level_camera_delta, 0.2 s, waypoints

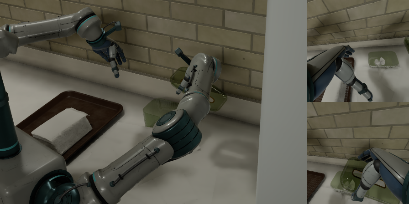R 54 818 1441, -53 73 44, 59 -6 80, 93, tips -4 -16 116, 22 100 119, 3 105 120, -15 107 116, -29 116 87. L -158 795 1478, 31 92 -23, -8 -22 -97, 93, tips 15 25 115, 21 -120 108, 4 -121 112, -13 -121 110, -29 -115 87. Camera 1079, -3 53 85, 100 6 0

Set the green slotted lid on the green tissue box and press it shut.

R479470506512504527496t498510502i500495502m500496501r500491502l500500500 L499486495490491489500t500494502i500501501m500502502r500500500
